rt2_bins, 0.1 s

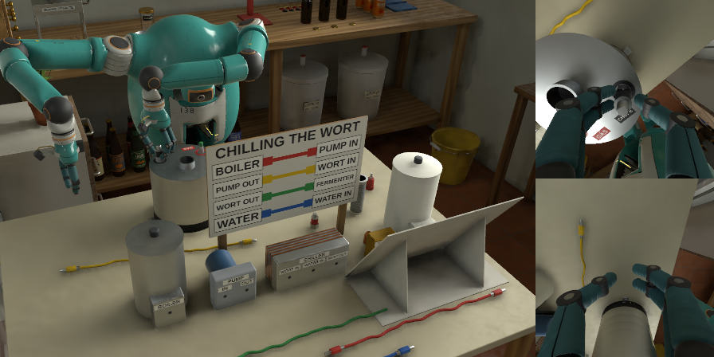R 391 -454 973, 0 0 -100, -100 -9 0, 21, tips 0 -20 146, 12 19 147, -12 18 146. L 343 -195 1001, 0 0 -100, -74 -68 0, 26, tips 0 22 145, 12 -21 147, -12 -21 147. Base. Camera 1815 -509 1877, -76 35 -55, 40 91 2

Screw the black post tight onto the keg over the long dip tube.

0 128 128 128 128 128 128 212 128 128 128 128 128 128 128 128 128 129 128 128 128 128 167 203 128 128 128 128 128 128 128 128 128 128 128 128
